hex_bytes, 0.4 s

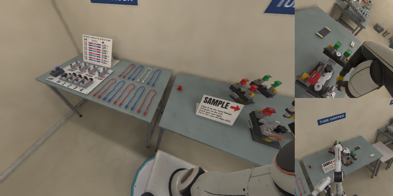R 662 385 229, 2 100 1, 95 -1 -32, 3, tips 21 48 176, 23 81 178, 9 64 89, -14 61 80, -31 59 72. Base. Camera 643, 0 76 65, 100 0 0

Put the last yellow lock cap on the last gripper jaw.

6B372A9D87F880E8F2FFF800800800800800800800800800800800800800800800800800800
